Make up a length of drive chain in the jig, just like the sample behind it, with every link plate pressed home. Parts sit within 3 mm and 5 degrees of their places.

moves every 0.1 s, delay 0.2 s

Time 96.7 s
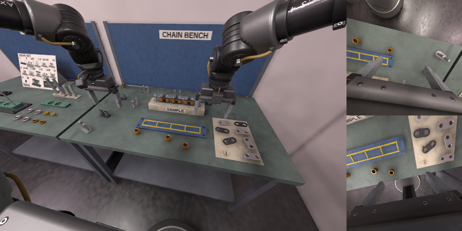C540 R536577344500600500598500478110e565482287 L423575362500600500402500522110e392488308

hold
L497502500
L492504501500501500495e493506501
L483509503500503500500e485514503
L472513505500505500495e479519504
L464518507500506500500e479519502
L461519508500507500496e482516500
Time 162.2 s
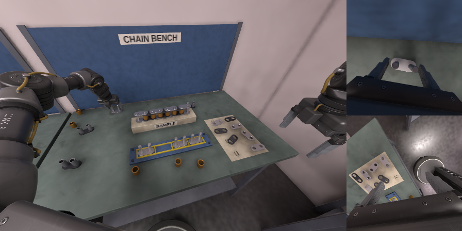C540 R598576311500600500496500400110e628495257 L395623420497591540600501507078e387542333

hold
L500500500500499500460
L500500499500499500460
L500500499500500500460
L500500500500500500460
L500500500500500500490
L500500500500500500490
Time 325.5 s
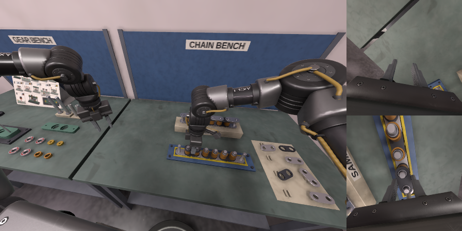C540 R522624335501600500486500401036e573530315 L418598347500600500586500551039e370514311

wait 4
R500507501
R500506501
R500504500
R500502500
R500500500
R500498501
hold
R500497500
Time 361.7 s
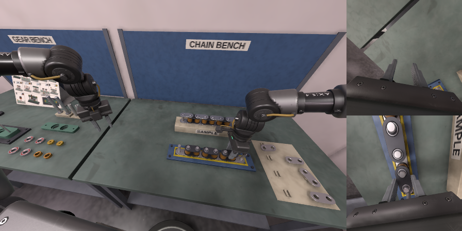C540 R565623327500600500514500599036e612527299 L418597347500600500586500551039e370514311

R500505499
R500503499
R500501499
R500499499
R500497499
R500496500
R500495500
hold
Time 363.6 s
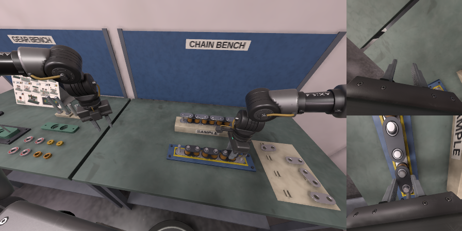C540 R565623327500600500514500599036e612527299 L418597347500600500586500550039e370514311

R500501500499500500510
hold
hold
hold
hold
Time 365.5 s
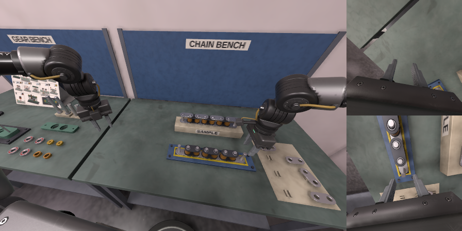C541 R586611325500600499514501599046e627519282 L418597347500600500586500550039e370513311

R546506500e519507480
R546507502e516507482
R545508502501501499500e514508484
R544508501e513508486
R544507500e512507487
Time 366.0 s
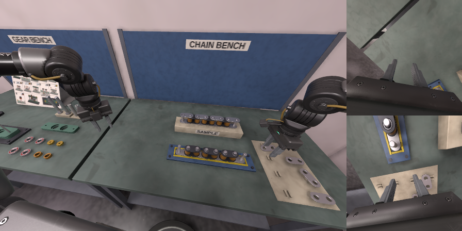C540 R609613324500600499514501599046e636523273 L418597347500600500586500551039e370514311

R545508499e510507488
R543510499
R543511499500501500500
R541513499
R539515499e507517495
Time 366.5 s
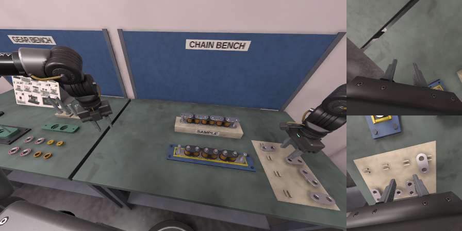C540 R631618324500600500514500599046e641527267 L418598347500600500586500551039e370514311

R532517499
R523517499
R513515500
R505514499
R501510500e503511499
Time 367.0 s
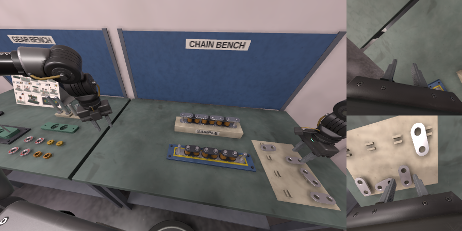C540 R647625323500600499515501599046e642534266 L418597347500600500586500550039e370514311

R500507500e503511498
hold
hold
R500499500
hold
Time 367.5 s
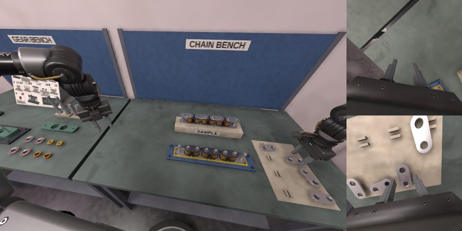C540 R648629323500600500515500599046e643538266 L418597347500600500586500551039e370513311

hold
hold
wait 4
R500502499
R500504499
R500508499
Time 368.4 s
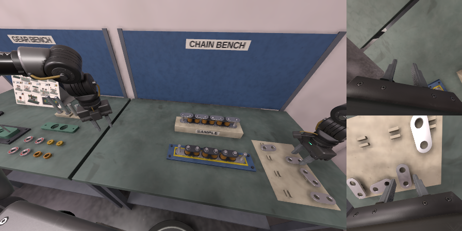C540 R648630323500600500515500599046e643538266 L418597347500600500586500550039e370514311

R501510500500500499500
R501510500
R500509500
R500507500
R500505500
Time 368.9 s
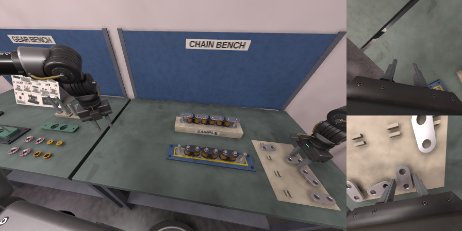C541 R648634323501600500515500599046e643540267 L418597347500600500586500550039e370514311

hold
hold
hold
R500499500500501500460
R500500500500501500460
R500500500500500500460
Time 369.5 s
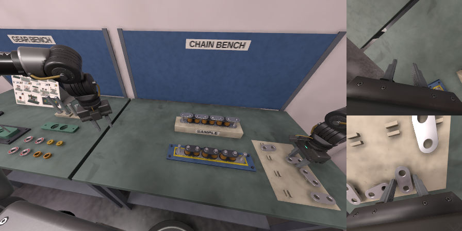C540 R649635323501600500516500599046e643541267 L418597347500600500586500551039e370514311

R500500499500500500464
hold
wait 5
R499497500
R499493500
R497486501
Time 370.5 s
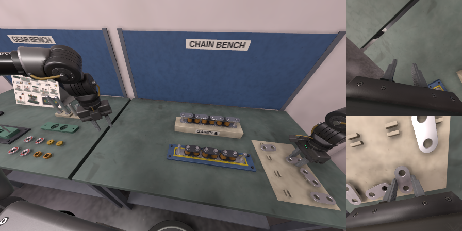C540 R648635323501600500516500599036e644541267 L418597347500600500586500550039e370514311

R493480500
R483475501
R474472502
R467470502
R463471502e495482503
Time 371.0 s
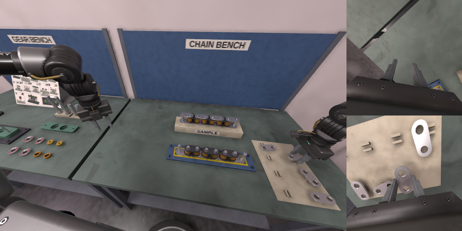C540 R642625323501600500516500599036e643536266 L418597347500600500586500550039e370514311

R460474502e493481505
R458478501e490477507
R455484499e489481509
R453489499e488486512
R452493499e488492514
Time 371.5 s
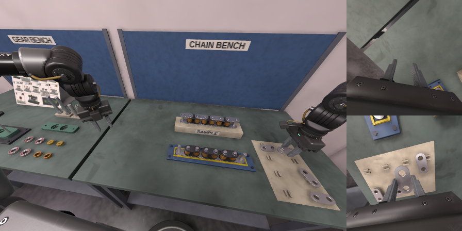C540 R620613324501600500516500599036e639526269 L418598347500600500586500551039e370514311

R452494499e487493516
R450493499500499501500e482487518
R449493499e477482520
R448493500e475484522
R450495501e475490523
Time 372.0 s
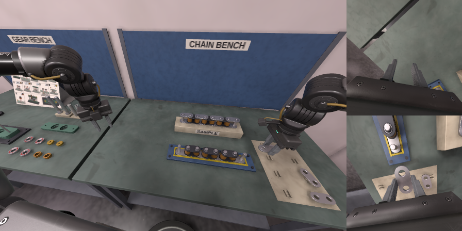C540 R594609324501600500515500599036e631520278 L418597347500600500586500550039e370514311

R452497502e474494524
R454499503e473497524
R453500505e470497525
R451500506
R450499506
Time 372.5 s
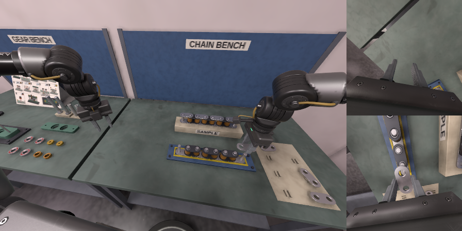C540 R570609326501600500515500599036e617517290 L418597347500600500586500550039e370514311

R450499506
R450500507
R452501507e459499520
R453500507e458498518
R452499507e458499516
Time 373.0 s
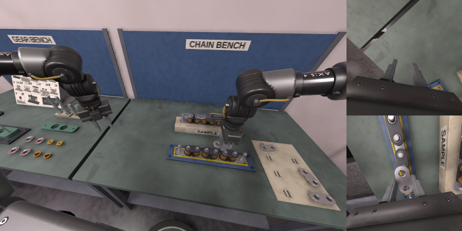C541 R547609329501600500515500599036e597516303 L418597347500600500586500550039e370514311

R451499507e457502514
R452500507e456503512
R452502507e456504510
R453504507
R461508505
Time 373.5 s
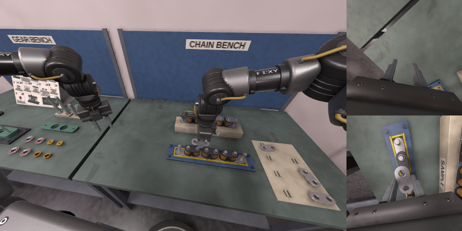C541 R523609333501600500515500599036e575517310 L418598347500600500586500550039e370514311

R471509503
R483511502
R493511502
R499511501
R501509501
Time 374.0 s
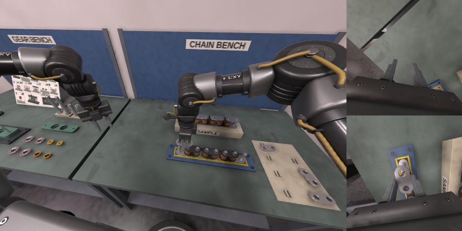C540 R510614336501600500515500599036e562522313 L418598347500600500586500550039e370514311

R501507500
R501504500
hold
hold
hold
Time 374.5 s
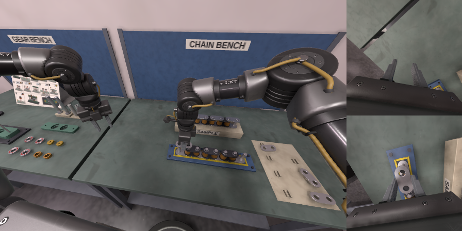C540 R510617336501600500515500599036e562524314 L418598347500600500586500551039e370514311

R500500500
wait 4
R501500499
R501501500
R501502500500501499500
R501502500
R501503499
R501503500
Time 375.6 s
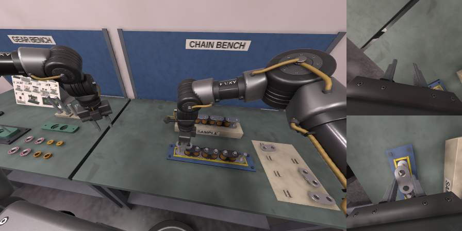C541 R510618336502600500516500599036e562525314 L418598347500600500586500551039e370514311

R501503500
hold
hold
hold
hold
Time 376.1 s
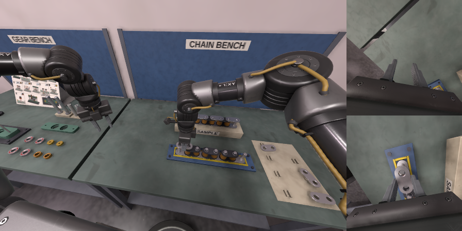C540 R511619336502600500516500599036e562526314 L418598347500600500586500550039e370514311

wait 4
R500500500
hold
R500502500
R500502500
R500503500
R500502499
R500503499
R500503500
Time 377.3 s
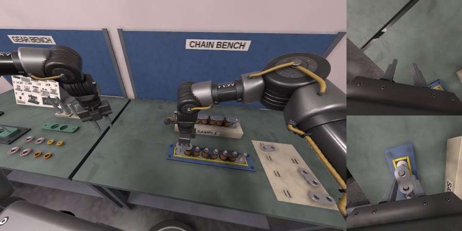C540 R510621336501600500516500599036e562527314 L418598347500600500586500550039e370514311

R501504500
R501503499
R501503499
R501503499
R501504499
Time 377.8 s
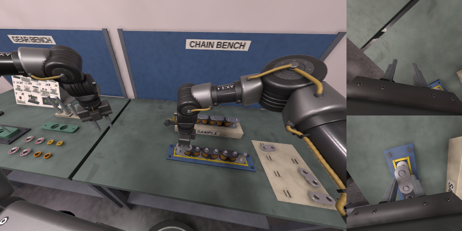C540 R511622336501600500516500599036e562528314 L418598347500600500586500551039e370514311

R501505499
R501506499
R501507499
hold
hold
R501508499
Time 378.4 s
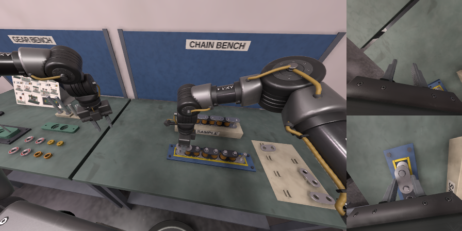C540 R510622336501600500516499599036e562528315 L418598347500600500586500550039e370514311

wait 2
R501507499
R501506499
R501504499
R501502499
R501499499
R501497500
R501496500
hold
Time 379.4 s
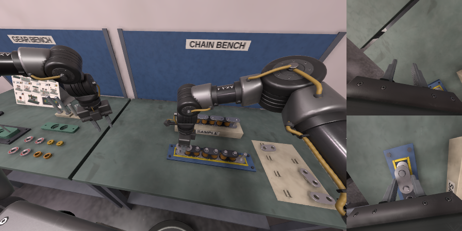C541 R510622336501600500516500599036e562528314 L418598346500600500586500551039e370514311

R500496500
R500496500
hold
hold
hold
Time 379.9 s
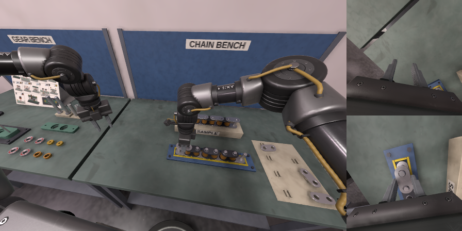C541 R510622336501600500516500599036e562528314 L418597346500600500586500551039e370514311

R500498499
R500499499e498496499
R500500499
R500501499
R500502499
R500502499
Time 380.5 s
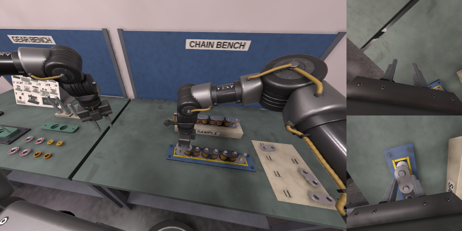C541 R510622336502600500516500599036e561527314 L418598347500600500586500550039e370514311

hold
hold
R500502499500500501514
R500502499500500501510
hold
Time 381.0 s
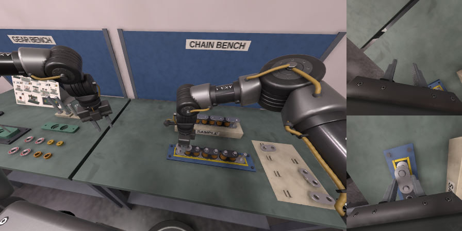C540 R510622336502600500516500599036e561528314 L418598347500600500586500551039e370514311

hold
hold
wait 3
R501496500
R502491500
R504483500
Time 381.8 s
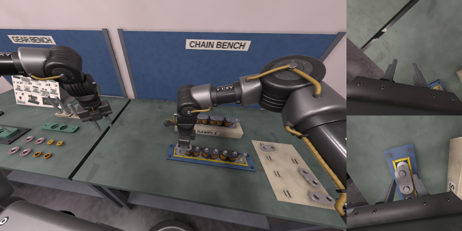C541 R510622336501600500516500599046e562528314 L418598347500600500586500551039e370514311

R508478499
R519478498
R531482497
R540486497
R544488496e539487489
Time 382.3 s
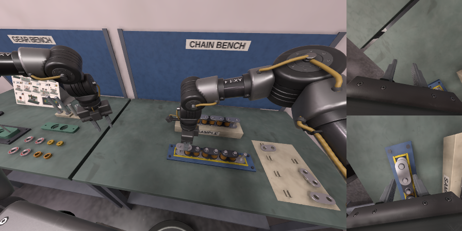C540 R516614335501600500516499599046e570521312 L418598347500600500586500550039e371514311

R547490496e540488487
R547492495e541491487
R549496495e541495486
R549499496
R549501496
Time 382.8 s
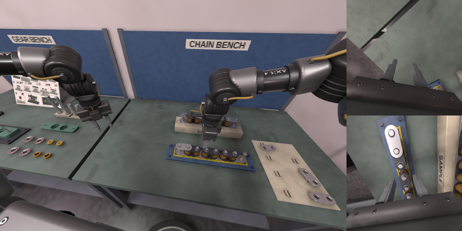C540 R541609333501600500516499599046e591516306 L418598347500600500586500550039e370514311

R548500496
R548500495
R548500496
R548501496e531500479
R549502497e530500478
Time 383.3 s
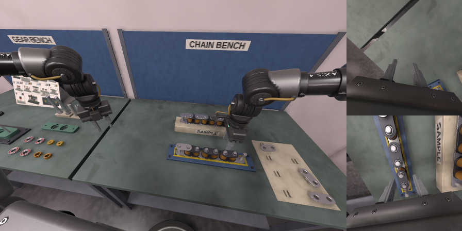C540 R565609330501600500516500599046e610517296 L418598347500600500586500550039e370514311

R548504498501499499500e528503478
R547505501502498499500e527506478
R546507506504497500500e526508478
R546509511507496500500e526510478
R547511514508495500500e525512479
